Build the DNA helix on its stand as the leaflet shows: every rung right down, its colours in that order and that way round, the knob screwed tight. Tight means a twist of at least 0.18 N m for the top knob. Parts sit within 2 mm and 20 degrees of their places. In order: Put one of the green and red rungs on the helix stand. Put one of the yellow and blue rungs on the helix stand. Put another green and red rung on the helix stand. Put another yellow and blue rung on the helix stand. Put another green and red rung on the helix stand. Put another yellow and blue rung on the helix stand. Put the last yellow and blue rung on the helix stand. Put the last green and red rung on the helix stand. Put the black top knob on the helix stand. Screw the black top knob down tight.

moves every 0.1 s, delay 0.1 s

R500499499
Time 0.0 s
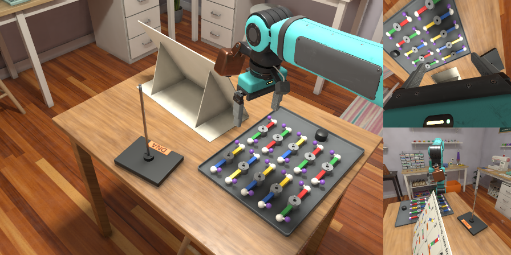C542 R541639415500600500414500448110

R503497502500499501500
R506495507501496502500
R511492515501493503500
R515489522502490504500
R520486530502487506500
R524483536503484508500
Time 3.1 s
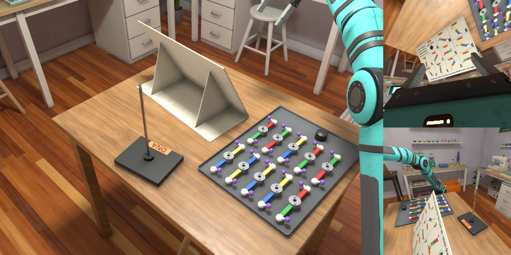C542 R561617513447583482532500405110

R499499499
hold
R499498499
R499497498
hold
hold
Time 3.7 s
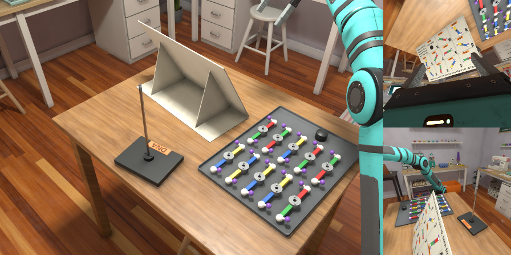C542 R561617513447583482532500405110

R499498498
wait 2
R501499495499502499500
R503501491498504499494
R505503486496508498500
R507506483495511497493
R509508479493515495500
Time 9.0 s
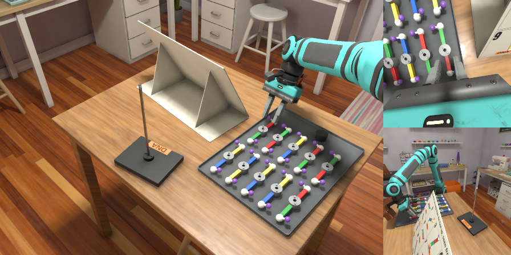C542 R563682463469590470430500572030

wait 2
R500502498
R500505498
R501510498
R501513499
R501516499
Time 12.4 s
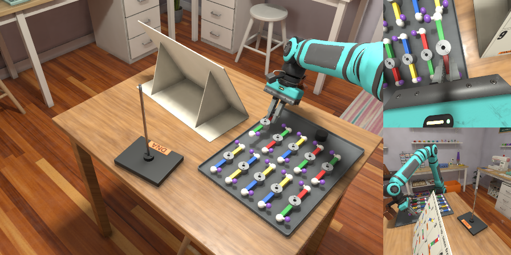C542 R564680461469590470431500572011

R495440481500507500500
R492441479500511500500
R490442478500514500500
R486443476500517500500
R483445475500519500500
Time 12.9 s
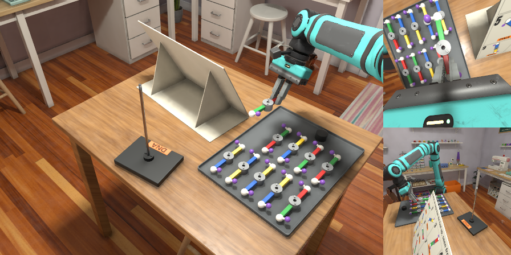C542 R562655454466591475440500580011

R480449475500520500500
R478453476500521501500
R476458477500521501500
R473462478500522501500
R471466479500522500500
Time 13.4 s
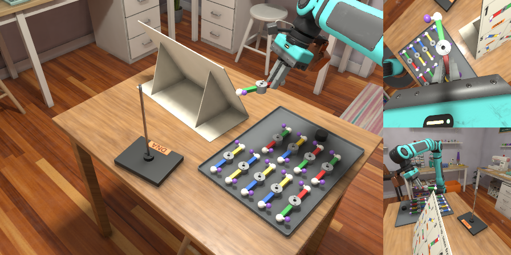C542 R553634444460591486467500594011

R469469480500522501500
R466472482500522501500
R463475482500522501500
R460478483500522500500
R457480484500521500500
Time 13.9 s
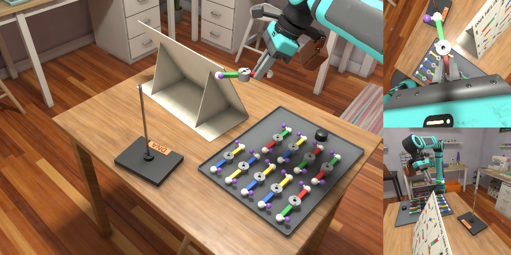C542 R540621436457590500499500600011

R452482485500521501500
R448485486500521501500
R445489487500521501500
R443493488501519501500
R441497490501517501500
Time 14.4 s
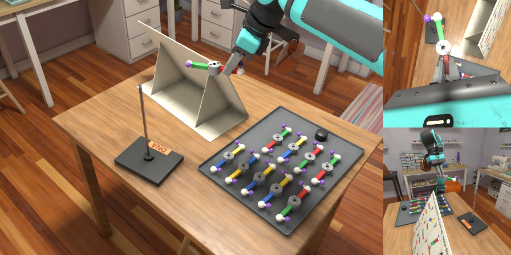C542 R519615431460591513531500595011

R440499492500515501500
R439501495500512500500
R441504497500510500500
R446505498500507500500
R454505499500504501500
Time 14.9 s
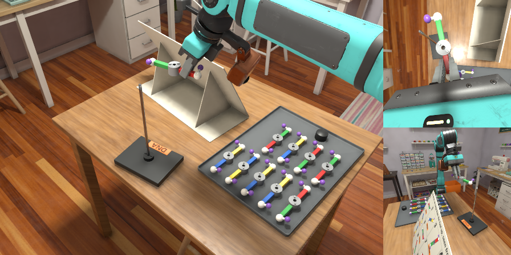C542 R493615428464591522551500586011

R465504499500502501500
R475503500
R487501499
hold
R500499500
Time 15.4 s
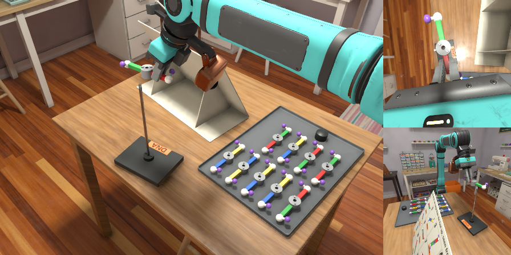C542 R478617428465591523555500584011

hold
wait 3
R502499500
hold
hold
hold
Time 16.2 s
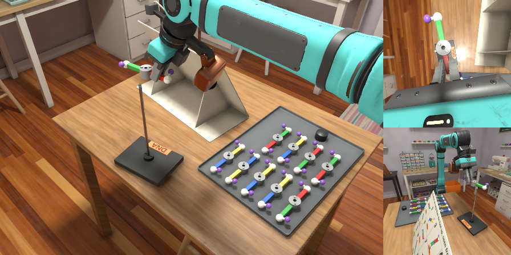C542 R478617429464591523555500584011

hold
R500498497
R499499495
R496499491
R494500489
R493501488
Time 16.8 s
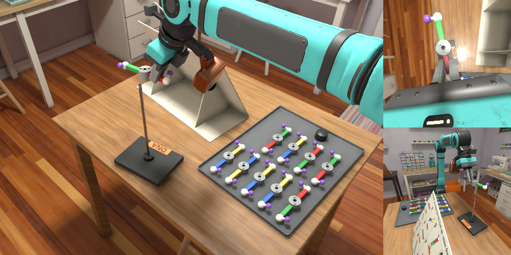C542 R477617427464590523555500584011

R493502488
R495504491
R497504494
R500503497
R501501498
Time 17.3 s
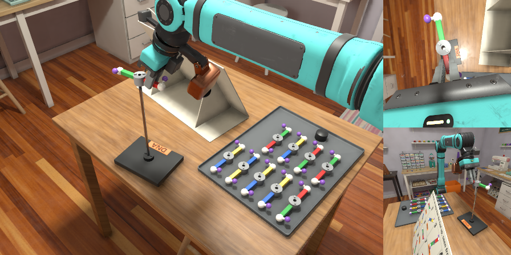C542 R474619423464591523555500584011

hold
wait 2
R500499499
R499500499501500501500
hold
hold
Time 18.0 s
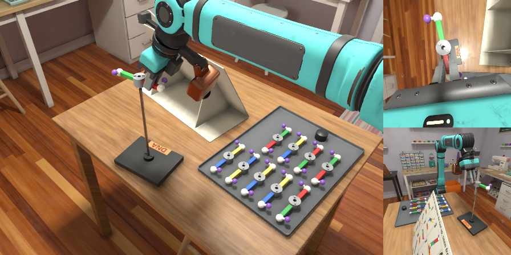C542 R474620423464590524555500584011

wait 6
R501500500
R501501500
R501504500
R501505500
R501507499500500499500
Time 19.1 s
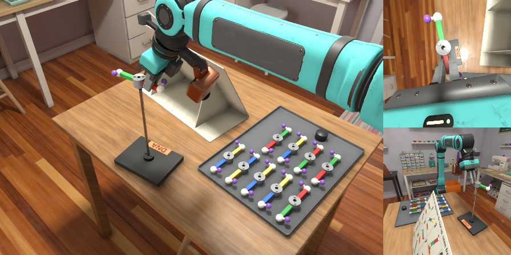C542 R474621423464590524555500584011

R501508499
R501509499
R501509499
R501509500
R501509500
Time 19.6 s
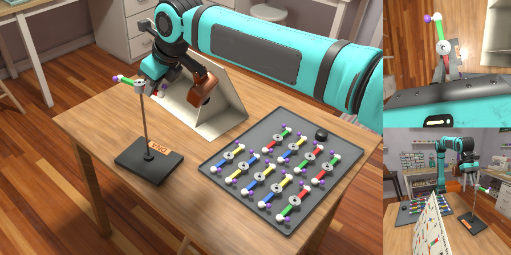C542 R474625423465590524555499584011

R501508500
R501507499
R501505499
R501503499
hold
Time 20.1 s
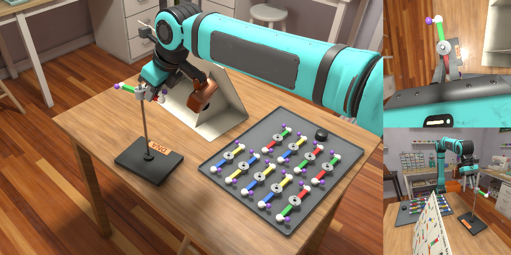C542 R474629423465590524555499584011

hold
hold
R501502499
R501505499
R501510499
R501514499
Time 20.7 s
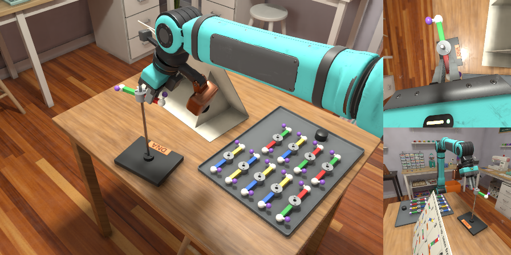C542 R474630423465590524555499584011

R501519499
R501523500
R501524500
R501525500
R501521499
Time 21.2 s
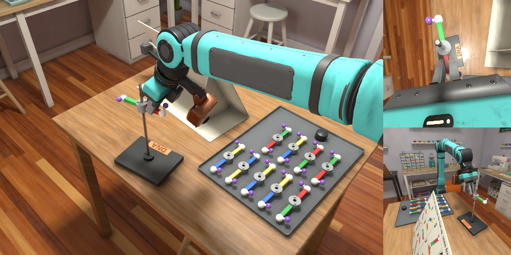C542 R474640423464590524555499584011

R501519499
R501514499
R501510499
R501505500
hold
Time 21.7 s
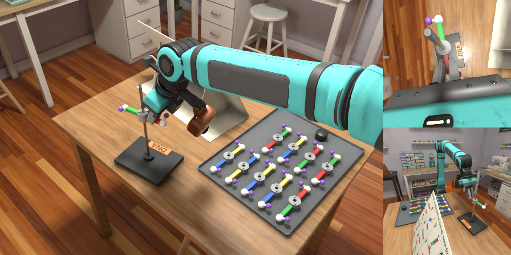C542 R474647423465590524555499584011

hold
hold
R501503499
R501508499
R501515500
R501521500
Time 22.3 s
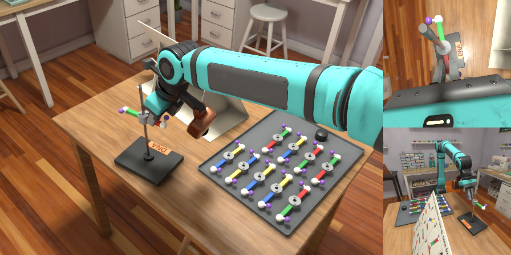C542 R474649423465590524555499584011

R501528500
R501533499
R501536499
R501538499
R501538499
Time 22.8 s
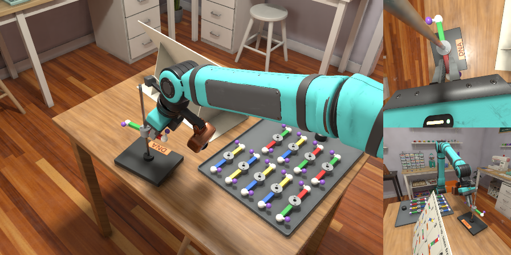C542 R474663423464590524555499584011

R501537499
R501533499
R501528499
R501522499
R501516500
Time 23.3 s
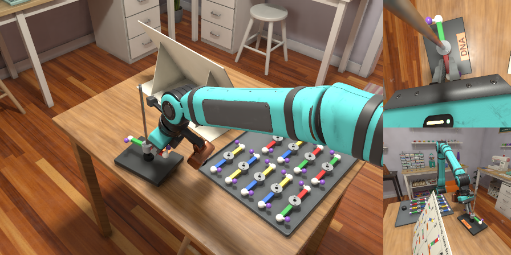C542 R474678423464590524555499584011

R501509500
hold
hold
hold
R501500499
R501501499
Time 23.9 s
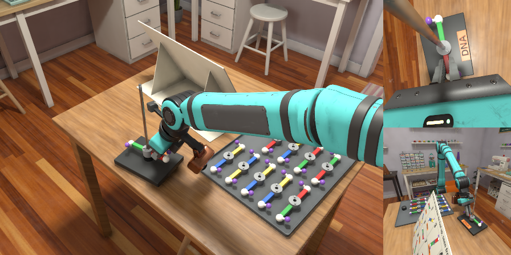C542 R474681423465590524555499584011

R501503499
R501503500
R501503500
R501502500
hold
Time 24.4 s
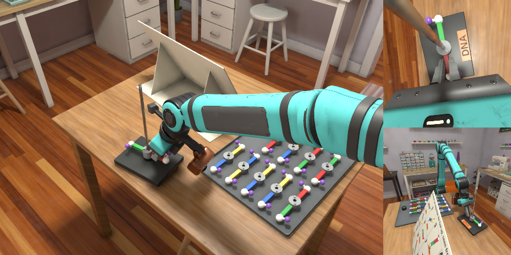C542 R474683423464590524555499584011

hold
R501500499499500499514
R501499499499500499520
hold
R501496499
R505490497
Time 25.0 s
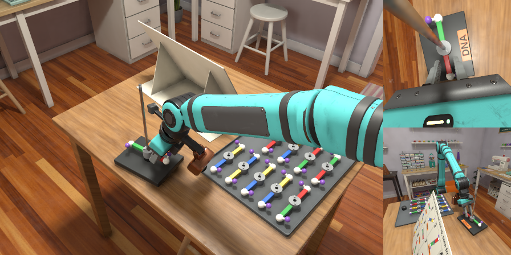C542 R474683423464590524555500584031

R510481493
R519468487500499500500
R526459482500498500500
R529458479500491500500
R528464480500484500500
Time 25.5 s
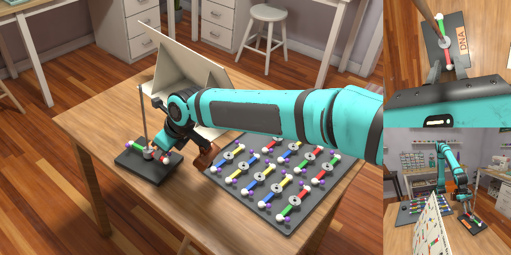C542 R478674419464590523554500584031

R523474483500479500500
R518481486500477500500
R514485488500476500500
R513487489499476500500
R512489490499476499500
